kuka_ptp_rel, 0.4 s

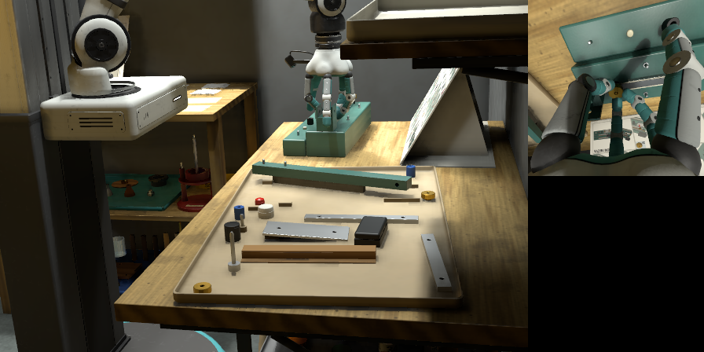R joints -27 24 110 0 45 6, 502 229 88, 0 0 -100, 93 36 0, 18, tips 0 -17 146, 92 -30 144, 12 12 147, -8 15 146, -89 -29 145. Torso joints 574. Base. Camera 764 -1410 438, -24 93 -29, 97 24 -6

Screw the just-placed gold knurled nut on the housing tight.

PTP_REL {A1 0.03, A2 0.09, A3 0.03, A4 0.27, A5 -0.26, A6 5.22}
GRIP(2.8)
SET_thumb({thumb_x 1.0, thumb_y 0.0, thumb_z 0.8})
SET_middle({middle_x -1.4, middle_y 1.1, middle_z -0.8})
